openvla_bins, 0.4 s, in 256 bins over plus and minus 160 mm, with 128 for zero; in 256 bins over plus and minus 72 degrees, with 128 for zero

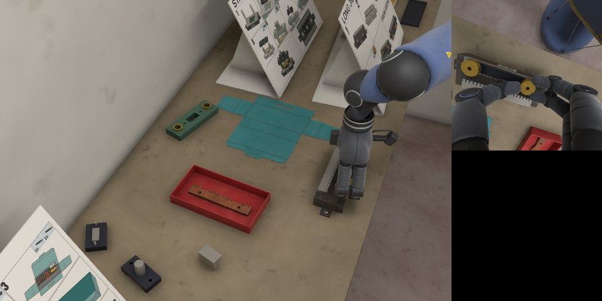R 267 75 1275, 2 72 69, -12 69 -72, 15, tips 0 -21 159, 15 18 159, -15 16 159. Base. Camera 987, -1 -72 -69

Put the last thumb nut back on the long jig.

128 128 128 128 128 128 38 128 119 130 128 137 131 128 134 129 128 128 128
